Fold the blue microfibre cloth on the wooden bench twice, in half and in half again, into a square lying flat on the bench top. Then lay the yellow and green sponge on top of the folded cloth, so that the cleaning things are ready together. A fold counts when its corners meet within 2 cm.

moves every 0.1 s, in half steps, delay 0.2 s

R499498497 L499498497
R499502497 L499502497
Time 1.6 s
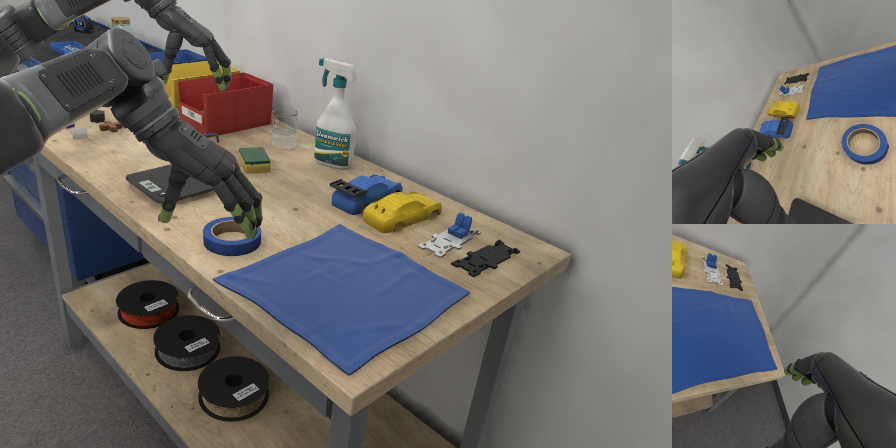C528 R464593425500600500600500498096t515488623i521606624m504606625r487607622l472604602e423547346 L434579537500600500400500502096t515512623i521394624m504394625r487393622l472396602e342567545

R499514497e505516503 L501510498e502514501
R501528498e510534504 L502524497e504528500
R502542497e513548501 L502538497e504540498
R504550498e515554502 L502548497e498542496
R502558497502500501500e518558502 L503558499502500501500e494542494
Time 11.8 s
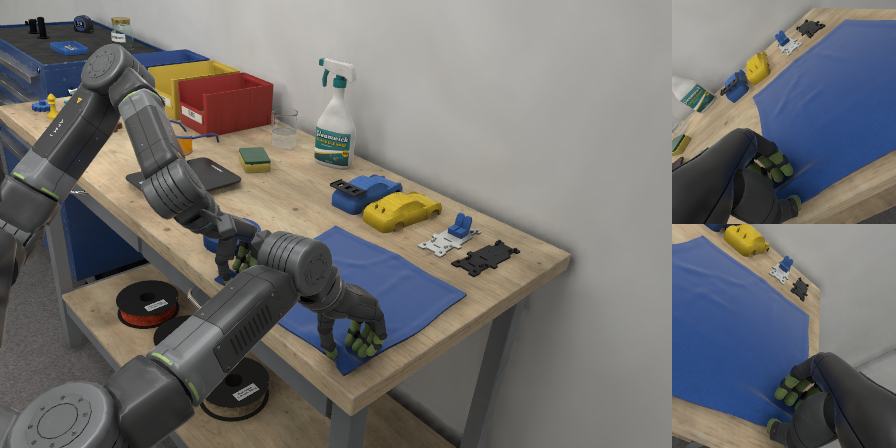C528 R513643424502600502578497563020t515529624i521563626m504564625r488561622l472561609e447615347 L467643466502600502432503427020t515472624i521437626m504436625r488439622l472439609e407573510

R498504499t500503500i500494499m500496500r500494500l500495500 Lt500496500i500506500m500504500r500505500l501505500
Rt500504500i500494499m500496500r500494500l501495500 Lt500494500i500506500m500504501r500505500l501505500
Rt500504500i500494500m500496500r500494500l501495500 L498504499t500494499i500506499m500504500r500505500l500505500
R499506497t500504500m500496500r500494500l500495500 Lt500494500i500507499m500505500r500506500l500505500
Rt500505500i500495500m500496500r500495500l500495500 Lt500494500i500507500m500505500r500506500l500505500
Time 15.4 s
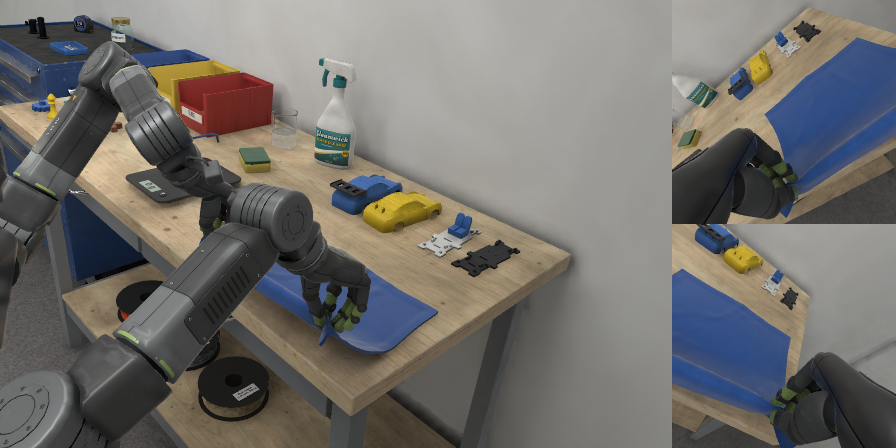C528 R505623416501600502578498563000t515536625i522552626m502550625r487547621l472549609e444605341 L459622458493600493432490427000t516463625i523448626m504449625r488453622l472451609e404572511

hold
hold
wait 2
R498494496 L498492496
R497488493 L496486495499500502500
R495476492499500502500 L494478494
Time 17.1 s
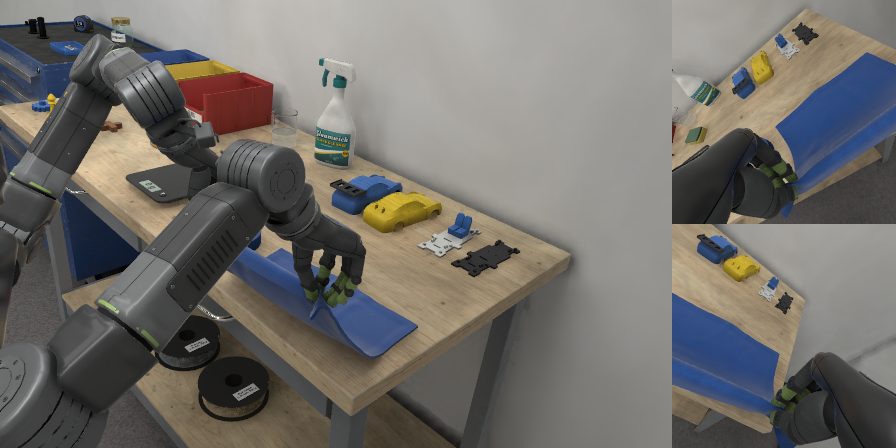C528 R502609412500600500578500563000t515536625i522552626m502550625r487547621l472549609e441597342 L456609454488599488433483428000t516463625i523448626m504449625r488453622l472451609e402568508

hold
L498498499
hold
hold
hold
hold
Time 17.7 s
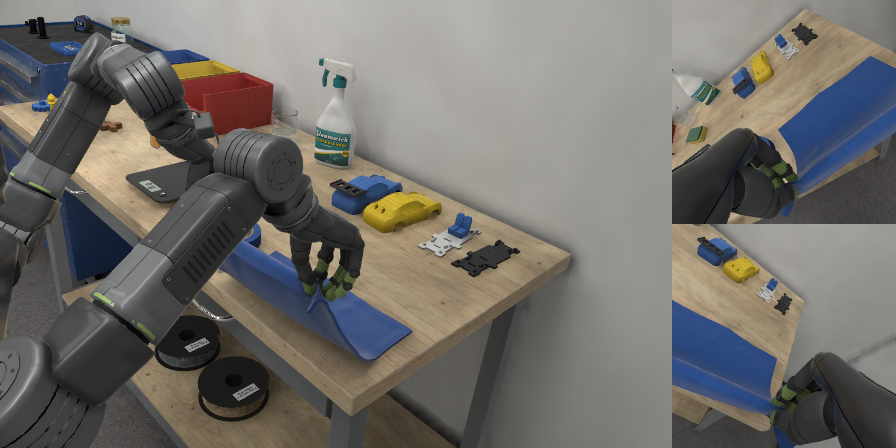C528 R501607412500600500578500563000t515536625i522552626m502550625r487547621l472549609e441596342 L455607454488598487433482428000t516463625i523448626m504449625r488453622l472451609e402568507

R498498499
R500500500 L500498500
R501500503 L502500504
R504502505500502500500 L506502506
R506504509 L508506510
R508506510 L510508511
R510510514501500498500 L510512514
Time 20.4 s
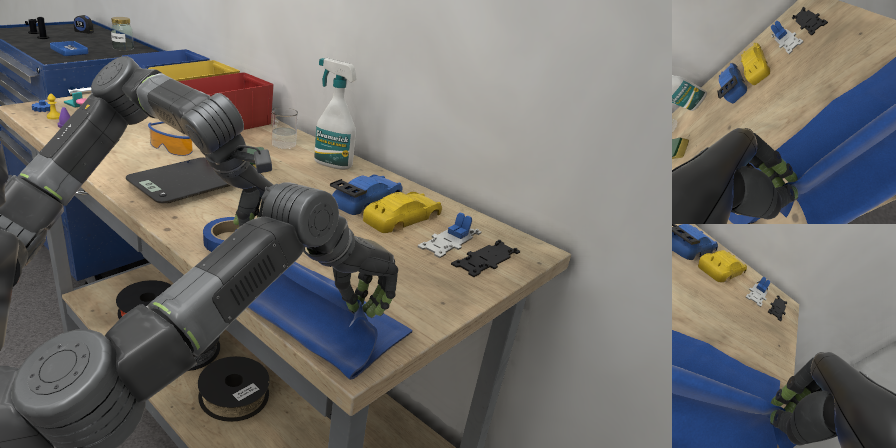C528 R518627430509599506581489557000t515537625i522552626m502550625r487547621l472549609e445607357 L472627472486598485433480428000t516463625i523448626m504449625r488453622l472451609e407581518

R514518511503502495500 L512522515
R514520511503502495500e499504513 L510522514497500501500
R511520512503502495500 L509520513499500502500e509518508
R508516510 L508518510499500502500
R506518509502502497500 L510518511499500502500
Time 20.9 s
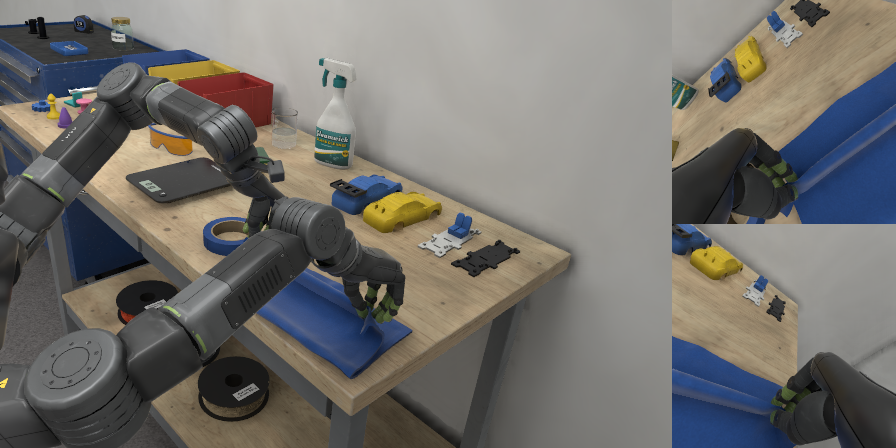C528 R522632434512599508582485556000t515537625i522552626m502551625r487547621l472549609e445608360 L476633476484597484434477429000t516463625i523448626m504449625r488453622l472451609e408584520

R506508506 L509508508
R502508504m503491496 L504504505
R501506503503500499500 L502502501500500500500
L502500501
R498500499501500498500m501490495
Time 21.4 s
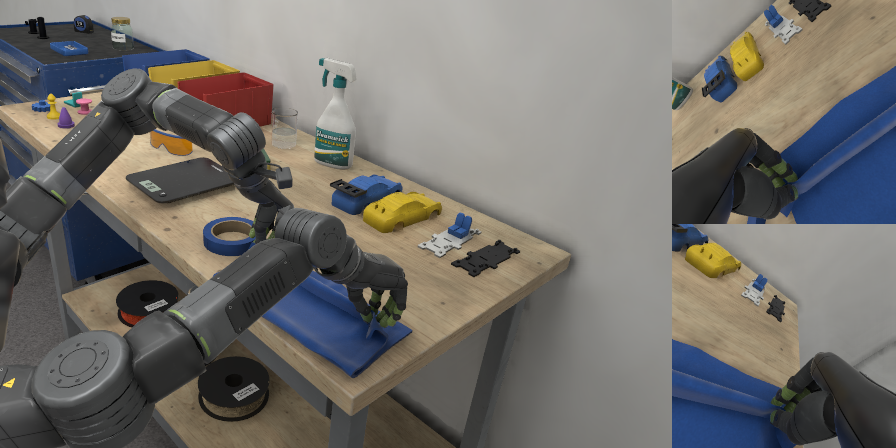C528 R524636436514599509582483555000t515537625i522552626m503551625r487547621l472549609e446611362 L478636478483597483434476429000t516463625i523448626m504449625r488453622l472451609e409586521

hold
hold
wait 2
R500498500501500498500i497478489 L500496500501500498500t504463481i496522490m501509495
R502496504502500497500t503525489i498488495m502498498r499507501l498507501 L502496504505500496500t502475489i497512495m501501498r499493501l498493501
R505498508504502493500t501501498i499507500m502512500r499517502l498516502 L506496509507500493500t500499497i499493499m500487500r499483501l498484502
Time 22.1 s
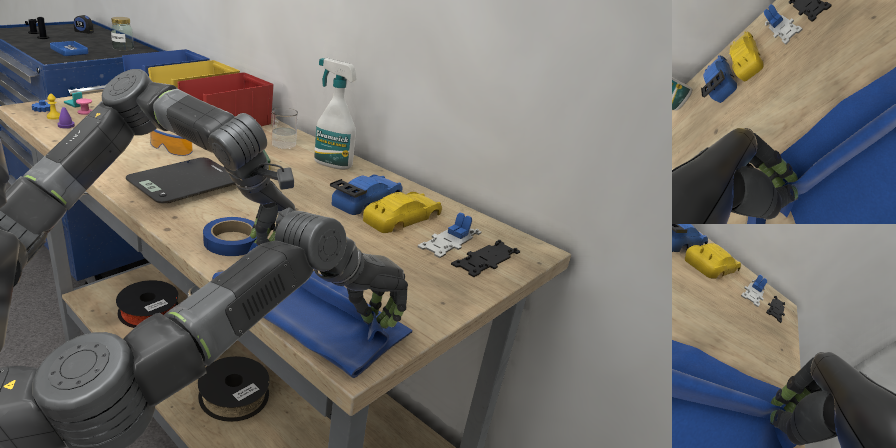C528 R524636436514598510582483555000t515537625i522552626m502551625r487547621l472549609e446611361 L478636478483597483434476429000t516463625i523448626m504449625r488453622l472451609e409586521

R508498510507502493500t500484500i500520499m501518500r499525500l499522501 L507498511510500492500t500517500i499481500m500479501r500476500l500476501
R511500509508502491500t500480500i500520500m501521500l502521499 L509498513511500490500t500520500i500479499m500483500r500482500l502480499
R511498512506500490500t500481501i500518499r501511499 L511500512511500490500t500519501i500482499m500487500r501491499
R508500510505500492500t500493500i500507499m500507500r501505500 L511498509510500492500t500508500i500493499m500495500r501494499l501494499
R505500508504502493500e497500508 L507498507506500494500t500501500i500499500
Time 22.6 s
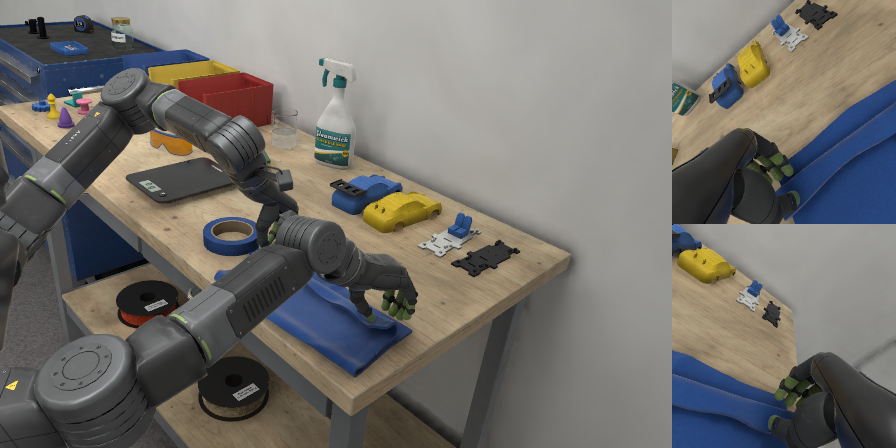C528 R527636439520597514581475553034t515522624i521571626m504571625r486571622l472573610e447613362 L481636482490599490433486427033t515477625i521429626m504429625r487430622l472427610e409586521

Ri500499500 L502498504505500496500r500497500e504502500
R498496499501500498500
hold
hold
hold
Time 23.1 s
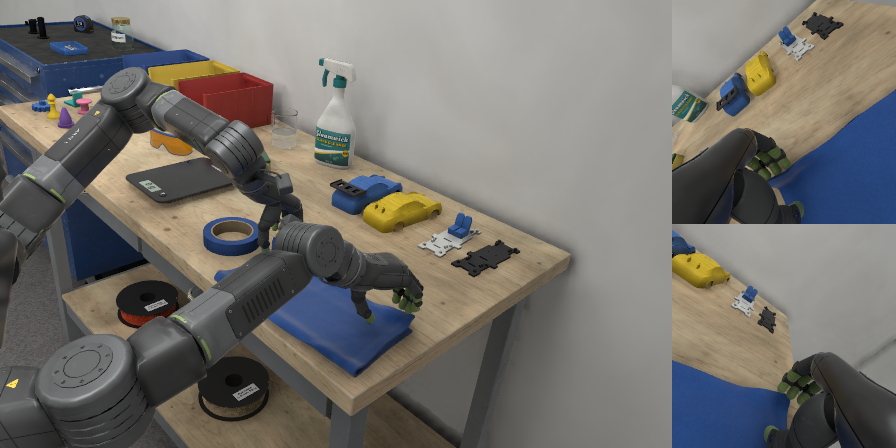C528 R529637441524596516581471552041t515519624i521574625m504575625r487574622l473577609e446613362 L482637483494600494432491427040t515481624i521425625m504426625r488425622l472423609e409586521

hold
R497496498
hold
L498496499502500497500
L500494500507500493500
L501492503514500490500
L501492503517500485500
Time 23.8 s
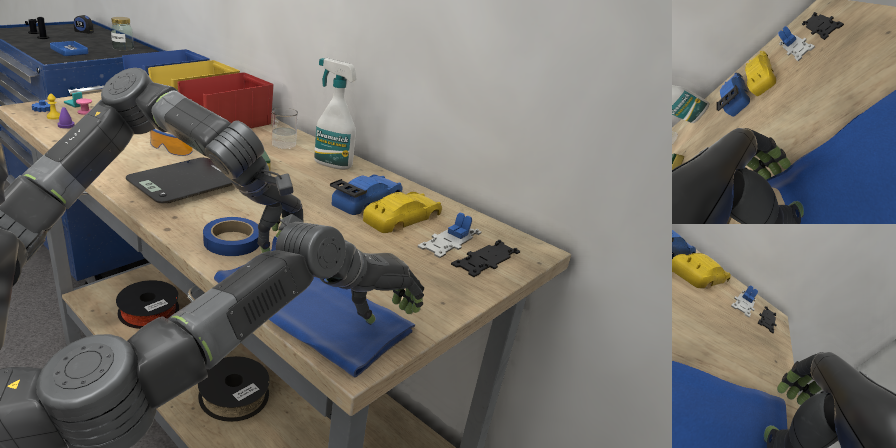C528 R529637441524596516581471552041t515519624i521574625m504575625r487574622l473577609e446613362 L483636483495600495432493427040t515481624i521425626m504426625r488425622l472423609e409585521

L501494503520500484500
L501494503520500484500
L501494503520500484500
L502492501518500483500
L502494501514500485500
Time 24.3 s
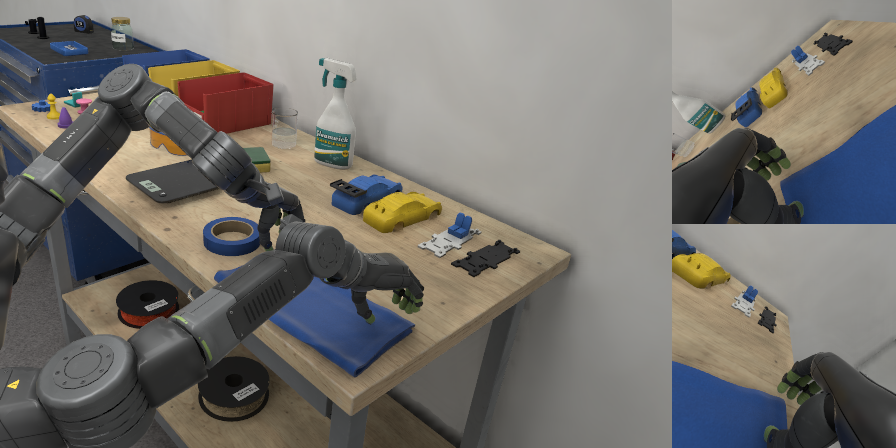C528 R529637441524596516581471552041t515519624i521574625m504575625r487574622l473577609e446613362 L484635485508599510432513427040t515481624i521425626m504426625r488425622l472423609e408583519

L501494498511500490500
hold
L499496497504500498500
hold
hold
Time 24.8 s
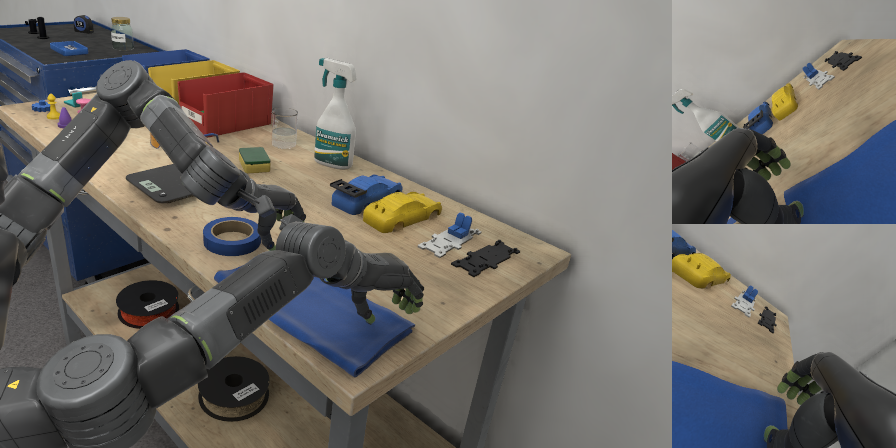C528 R529637441524596516581471552041t515519624i521574625m504575625r487574622l473577609e446613362 L485634486517597519434525429040t515481624i521425626m504426625r488425622l472423609e409582518

hold
R497500498 L496504495
R497504498 L494510494
R498508496 L494516491
R498508496 L494516491
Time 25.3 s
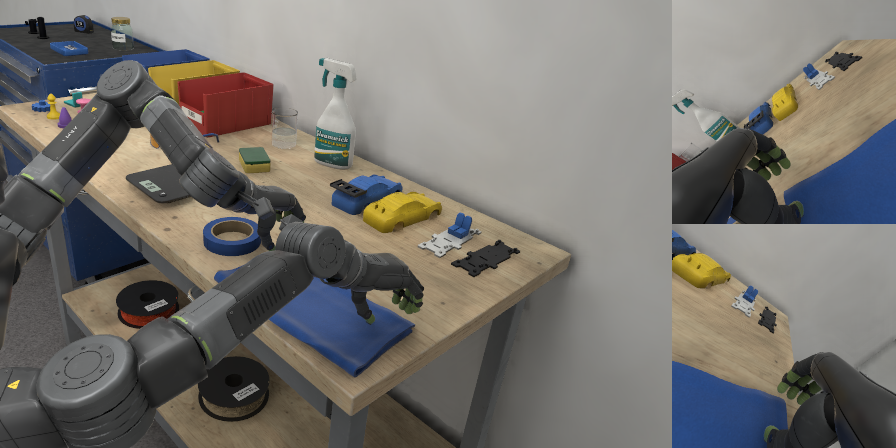C528 R529637441524596516580471552041t515519624i521574625m504575625r487574622l473577609e446613362 L485636486517597520434526429040t515481624i521425626m504426625r488425622l472423609e409582518

R498508496 L494516491
R497506498 L493512493
R497504498 L494508494
hold
hold
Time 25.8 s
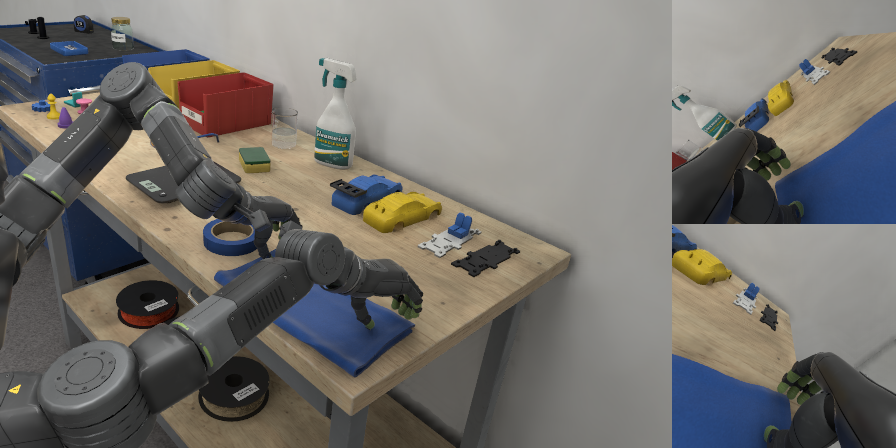C528 R529639441524596516580471552041t515519624i521574625m504575625r487574622l473577609e447614361 L484640484517597520434526429040t515480624i521425626m504426625r488425622l472423609e410582517

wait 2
L498498499
R497500498 Lt499501500
hold
L498500499
hold
R499500497
Rt500501500 Lt500501500
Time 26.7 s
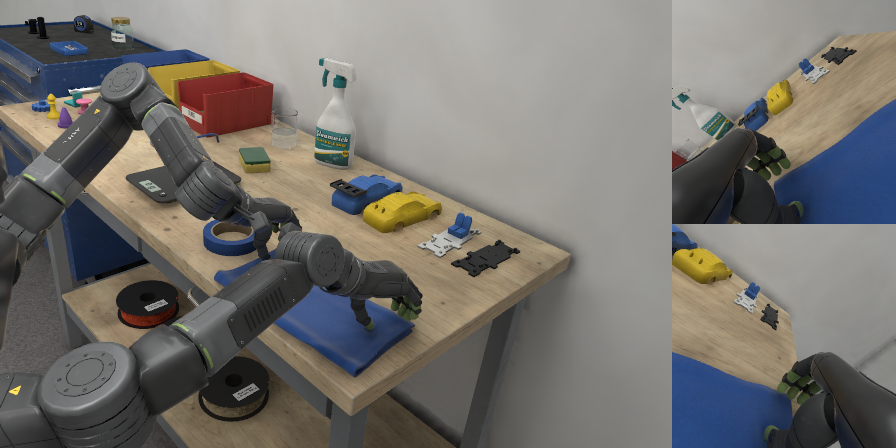C528 R529640441524596516581471552041t515519624i521574625m504575625r487574622l473577609e447614361 L484640484517597520434526429040t515481624i521425626m504426625r488425622l472423609e410583517

R497498498t499501500
hold
hold
hold
L497498498
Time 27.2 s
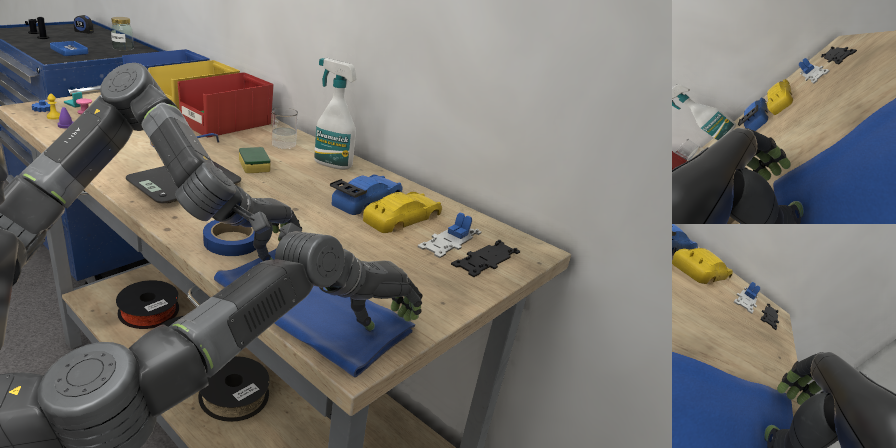C528 R529640441524596516581471552040t515520624i521574625m504575625r487574622l473577609e447614361 L484640484517597519434526429040t515481624i521425626m504426625r488425622l472423609e410583518

R496500495 L496498495
R494500494 L494498494
R494500491t500499500 L494500491500500500500
R492498490 L490500489
R492500490 L490500489
R491500492 L490498489
R493500493 L492500490t499503500
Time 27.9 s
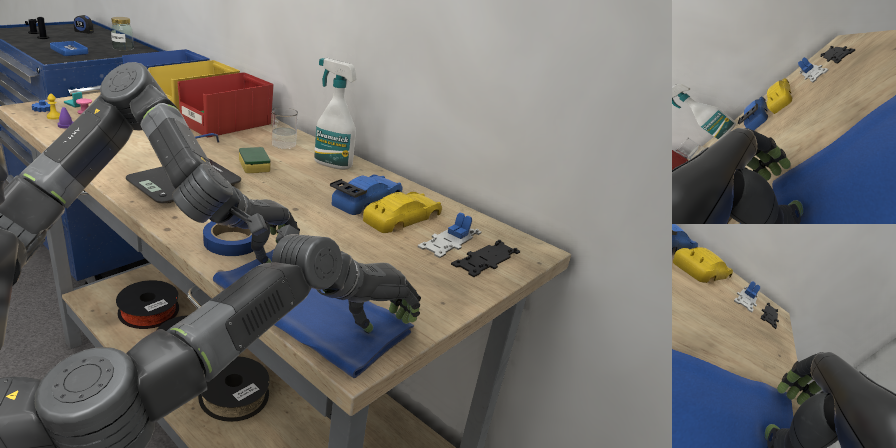C528 R528640439524596516581471552039t515520624i521574625m504575625r487574622l473577609e447614358 L482641483517597519434526429039t515479624i521425626m504426625r488425622l472423609e411582517

R494500494t500498500 L493500493
R496500495
Rt500497501 Lt500504501
Rt499496501 L498500496
R497498498 Lt500505501
hold
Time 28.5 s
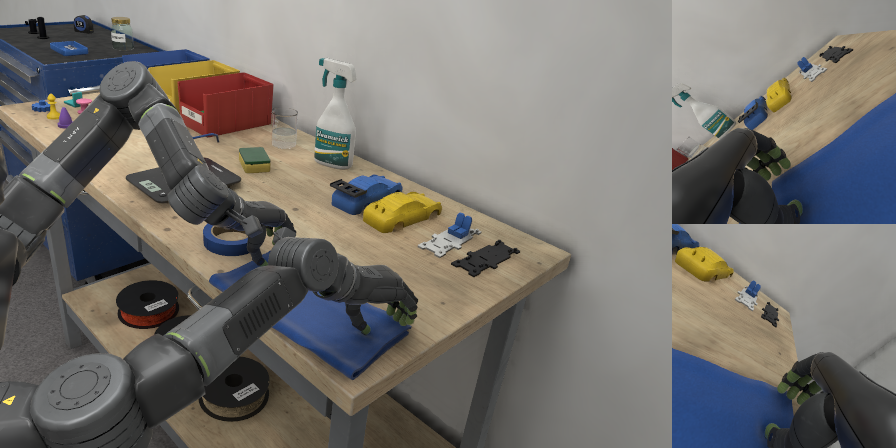C528 R527641438524596516581471552039t516521624i521574625m504575625r487574622l473577609e447615357 L481641481517597519434526429039t515479624i521425626m504426625r488425622l472423609e411582516

Rt499496500
R498500496t499496500 Lt500506501
R496500495t499495500 L498498499
R494500494
R491500492 L497500498t500506500
R489500488
R487500487 L495500497
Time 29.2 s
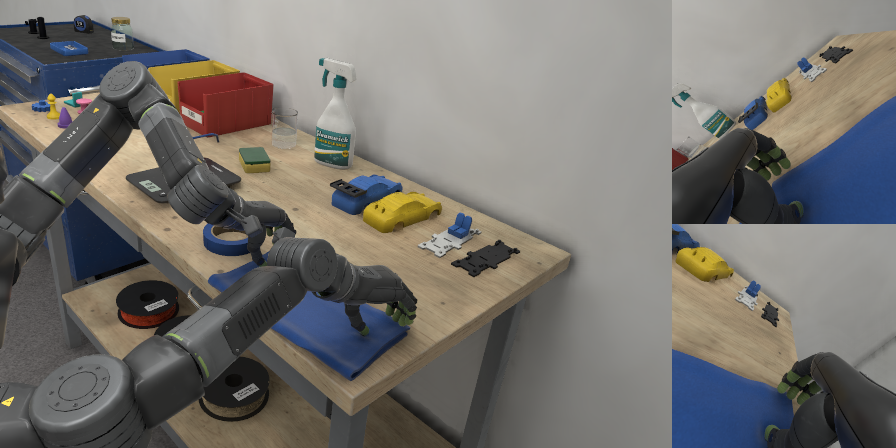C528 R526641438524596516581471552040t515519624i521574625m504575625r487574622l473577609e447614355 L481640481517597519434526429040t515481625i521425626m504426625r488425622l472423609e411582516

R485502486
R484502485 L498498496
R483502482 L498498496
R483504482 L498500496
R483504482t500495501 Lt500503500
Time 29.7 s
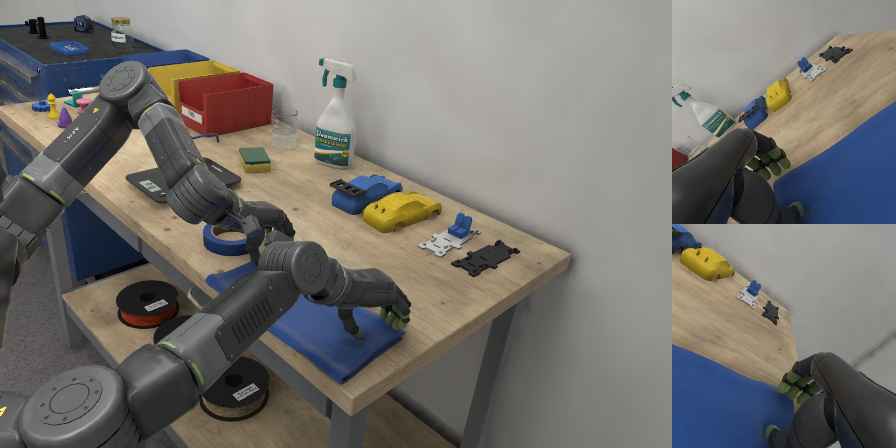C528 R523641435524596516581471552039t515520624i521574625m504575625r487574622l473577609e447614350 L481640481517597519434526429042t515482624i521425626m504426625r488425622l472423609e411581516

R483504485t500494501 L497500498
R485504486 L495500497
R487504487t500492501 Lt500502501
R490504489
R493504493t500491501
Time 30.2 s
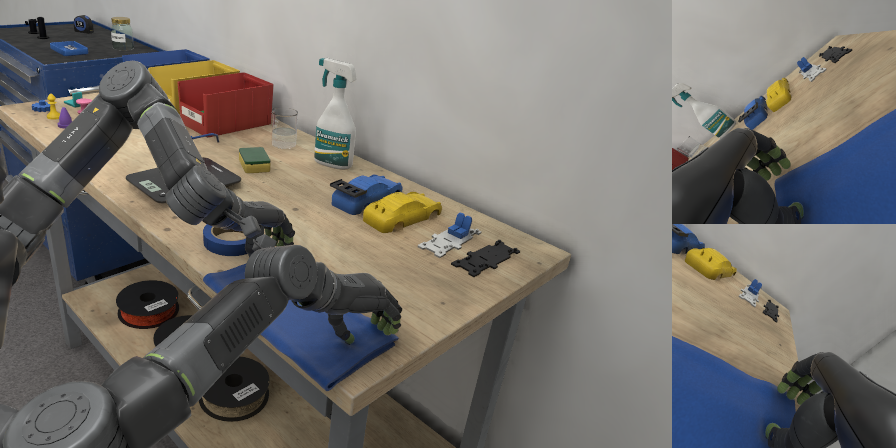C528 R520641432524596516580471552038t515522624i521574625m504575625r487574622l473577609e447614345 L480641481517597519434526429041t515482624i521425626m504426625r488425622l472423609e411581516

R494504494
Rt499491501
Rt499490501
hold
hold
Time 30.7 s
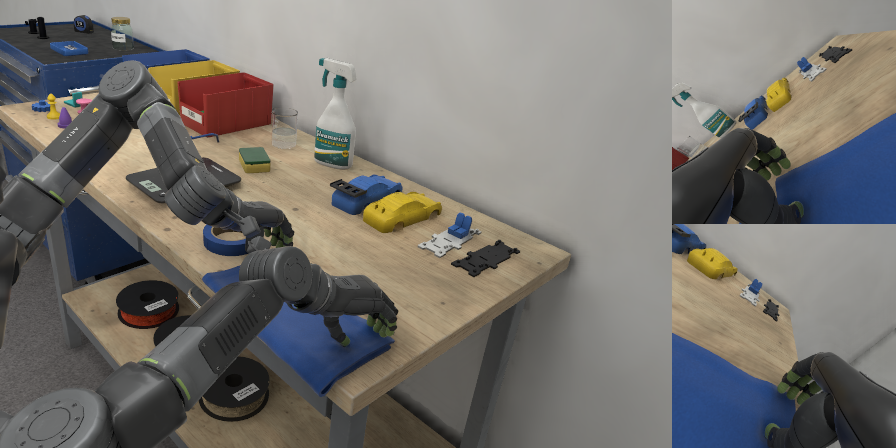C528 R519641431524596516581471552040t515520624i521574625m504575625r487574622l473577609e446614343 L480640481517597519434526429040t515481625i521425626m504426625r488425622l472423609e411581516

Rt499490500 Lt499503500
hold
R498502499t500502500i500495500m500495500r500494500l500495500 L499496497500500500500t500495500i500505500m500505500r500505500l500504500
R498496499499502502500t500503500 L499492497499502502500
R500490500497502505500t500504500m500495500l500495500 L500486500495504504500t500495500i500505500m500505500r500505500l500504500
R502482504496504507500t500504500i500498500m500497500l500498500 L502480501492506505500t500495499m500501500r500506500l500507500
R503482507494504510500m500499500r500496500l500495500 L503482502490506508500t501489497i500506499m500503499r500506500l500507500
R503486507494504513500t501511498i500494499m500497499r500495500l500495500 L502490504489506510500t500499500i500501500m500501500r500499500l500501500
R505496508495504516500t500501500i500499500m500499500r501500500l500499500 L506496506488506511500r500497500
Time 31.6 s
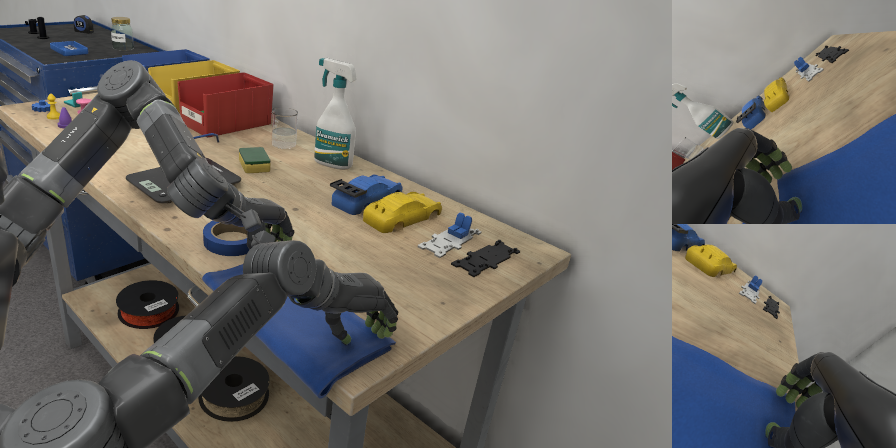C528 R519639431520597513583476551030t515524624i521569625m504569625r487568622l472571609e446611348 L481638481514598515431521430028t515474624i521431625m504431625r488433622l472430610e409582518

R510498511494504517500i500501500r500503500l500503500 L508500510487508513500
R514500516493504519500t499496501m500501501 L510502511486508515500
R514502518493506522500m500501500 L510504514485510516500
R513504517494506520500 L510504511486508515500
R510504514497504517500 L506502509491506511500
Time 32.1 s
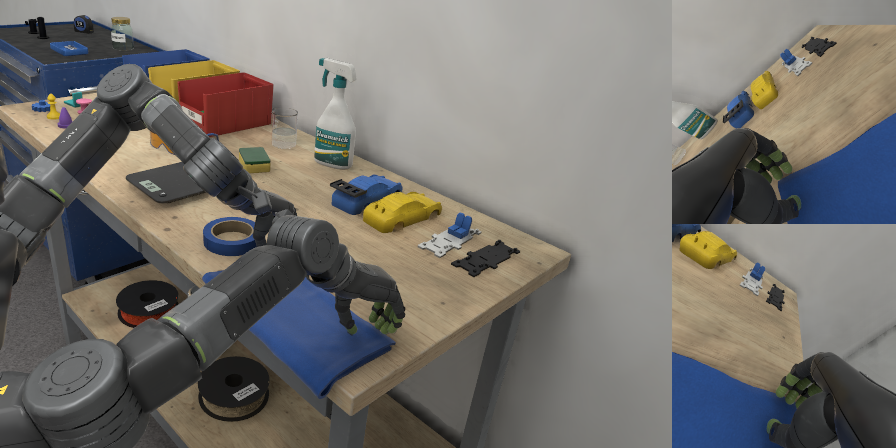C528 R521639434505600507587492549028t515526624i521568625m504568626r487568622l472570609e445610364 L483638483503600504426505433027t515474624i521432625m504432625r487431622l472430609e407585522

R503502507499502509500 L504500505494504506500
hold
hold
R499500494500500500500
hold
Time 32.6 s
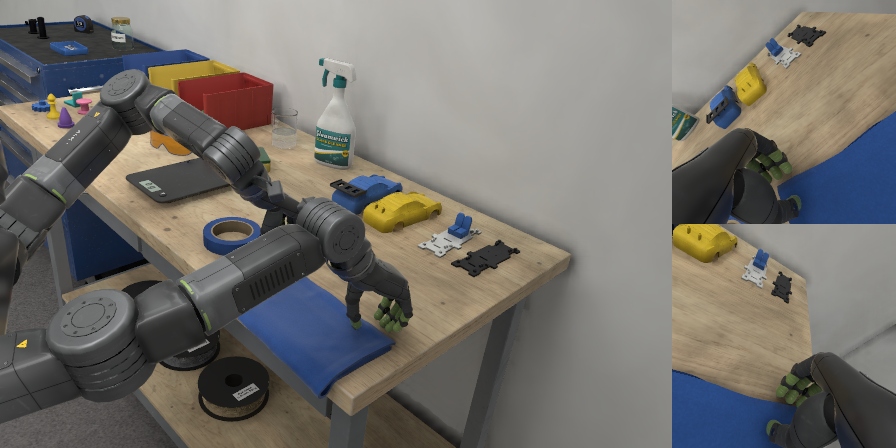C528 R523640437495600506588502547028t515525624i521568625m504568625r487569622l472570609e443610377 L484639484496600497423495436027t515474624i521432625m504432625r487431622l472430609e407587523

hold
hold
L498498496
hold
R494498494
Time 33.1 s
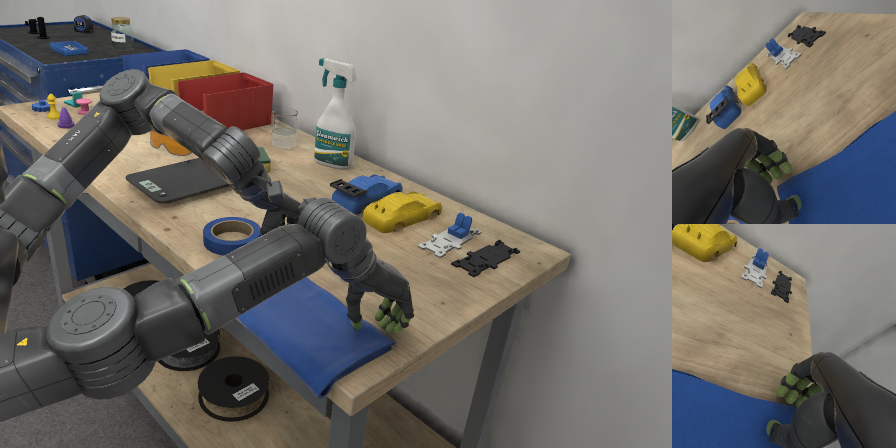C528 R523640437495600506588502547028t515525624i521568625m504568625r487569622l472570609e442610379 L484639484496600497423495436027t515474624i521432625m504432625r487431622l472430609e407587523

hold
hold
hold
R496504500498500499500 L499502502
R496510500 L501506503
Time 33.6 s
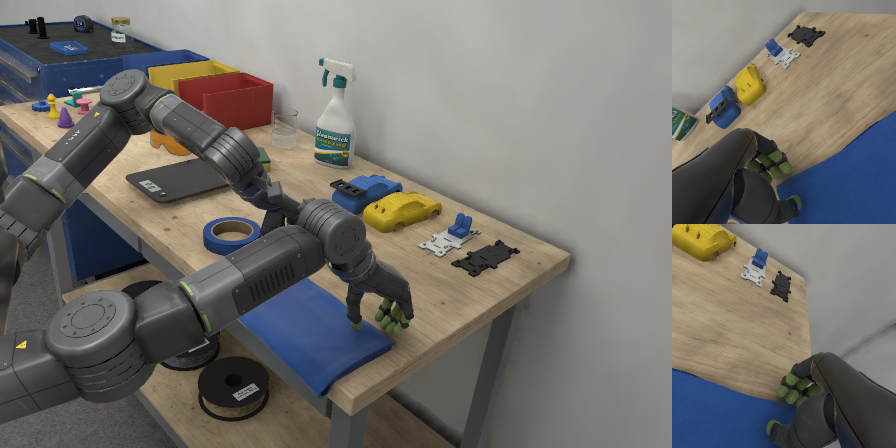C528 R523640437495600506588502547028t515525624i521568625m504568625r487569622l472570609e442610378 L484639484496600497423495436027t515474624i521432625m504432625r487431622l472430609e408587523

R497512501497500498500 L501510503
R498508499497500498500 L500510500
hold
hold
R495498497
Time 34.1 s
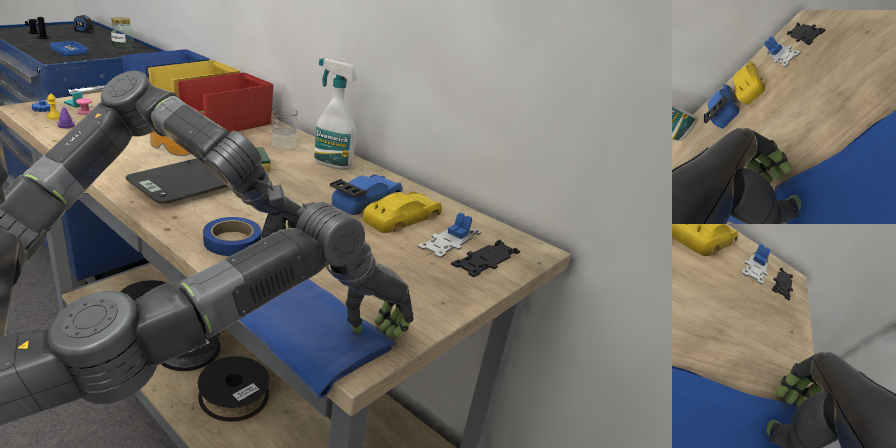C528 R524642437496600503588502547028t515525624i521568625m504568625r487569622l472570609e442611379 L485642485496600497423495436027t515474624i521432625m504432625r487431622l472430609e408588524

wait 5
R494500499
hold
hold
hold
Rt501500500 L499500497
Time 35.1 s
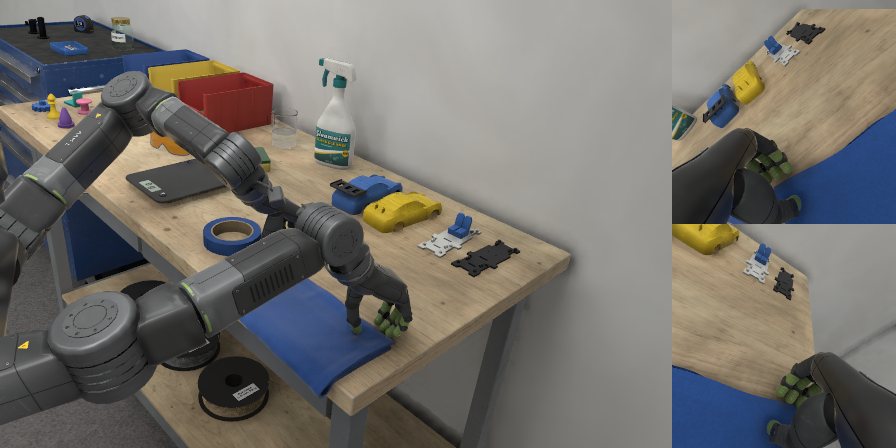C528 R523642437496600503588502547028t515525624i521568625m504568625r487569622l472570609e442611378 L484642485496600497423495436027t515474624i521432625m504432625r487431622l472430609e408588524

R497500498 L499502497
R497502498 L497502498
L497504498
R495502497 L497504498t500501500
L498504499
R497504498t501500500
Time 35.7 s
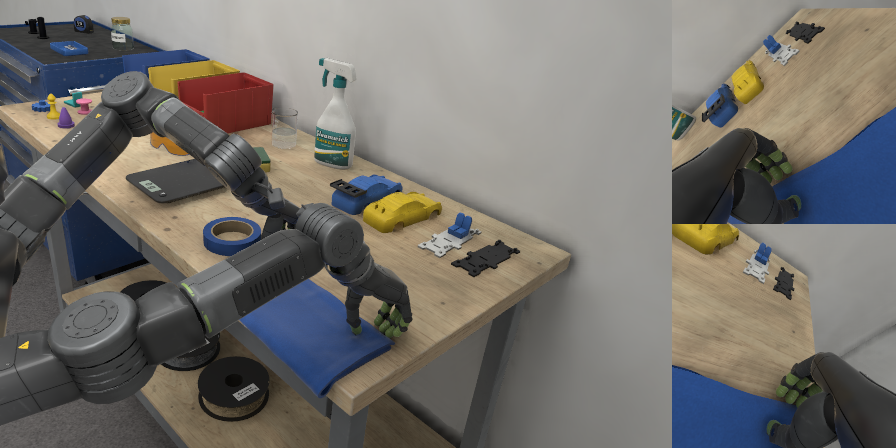C528 R523643437496600503588502547028t515525624i521568625m504568625r487569622l472570609e443611378 L484643485496600497423495436027t515474624i521432625m504432625r487431622l472430609e408588524

hold
Lt500502500
hold
hold
hold
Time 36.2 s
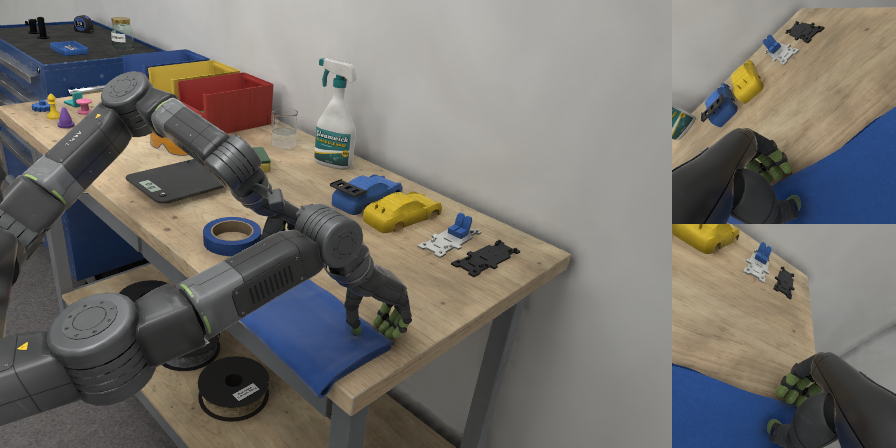C528 R523643437496600503588502547027t515526624i521568625m504568625r487569622l472570609e443611378 L484643485496600497423495436027t515474624i521432625m504432625r487431622l472430609e408588524

Rt500504500i500496500m500495500r500494500l500495500 Lt500497501i500505500m500505500r500506500l500505500
hold
Ri500496500m500495500r500494500l500495500 Lt500496500i500506500m500505500r500506500l500506500
Rt500504500i500496500m500495500r500496500l500496500 L498504499t500494500i500505500m500505500r500504500l500504500
Rt500504500i500496500 Li500503500
Rt500505500i500496500 Lt500494500
Rt500506500 Lt500494498i500504499m500502499r500506500l501506500
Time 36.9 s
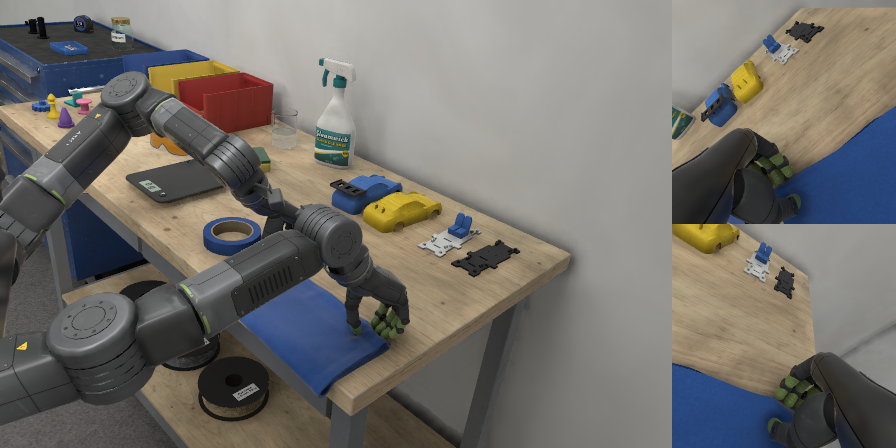C528 R523643437496600503588502547019t515528624i521563625m504562625r487561622l472564609e443611378 L484643485496600497423495436018t515472625i521439626m504439625r487438622l472437610e408588524

Rt501506499m500498500r500495500l500494500 L500504500t501490497i500507498m500503499r500508500l501508500
Rt501510497i500496499m500496499r500494500l500493500 Lt501490497
Rt501512497i500495499m500495499r500494499 L500502500t501493498
Rt501509498
R499502497 Lt500497499i500501500
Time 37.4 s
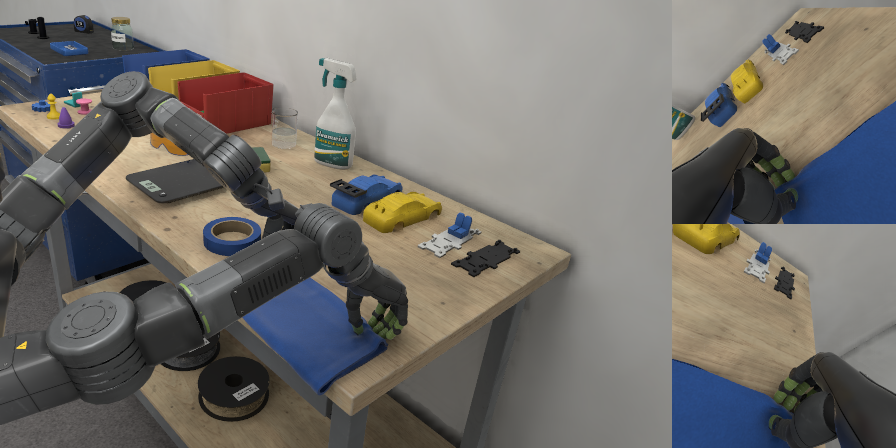C528 R523643437496600503588502547009t515534624i521558625m504558625r487556622l472557609e442611378 L484643485496600497423495436006t515464623i521445624m504443625r487446622l473445610e408588524

Rt501504499r500498500l501498500 Lt500498500
Rt501506498i500498499 Lt500497500
Rt502517494i499492497m501494498 Lt502486496i499507498m500504499r500501500
R499500497t503528487i499486494m501491496l500499500 Lt503474489i499514494m500507497l500501500
Rt504530485i499485493m501490495 Lt504470485i499517493m501509496r500502500
Rr500499500 Lt504470485l500502500
